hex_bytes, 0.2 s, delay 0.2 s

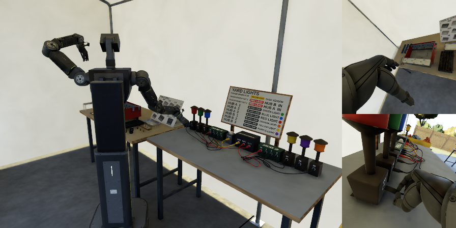R 164 713 2004, 41 89 19, 52 -5 -85, 0, tips 14 30 90, 16 45 92, 6 37 56, -8 34 51, -17 33 46. L -742 109 2045, 0 100 0, 4 0 -100, 81, tips 13 10 103, 18 -89 104, 3 -90 105, -11 -90 102, -24 -88 86. Base. Camera 1570, 0 28 96, 100 0 0

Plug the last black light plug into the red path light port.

8277FC80E800800800FFF8008008008008008008008007F08008008007FD8017ED800800800800800800000800800800800800800800800800800800800800800800800800800
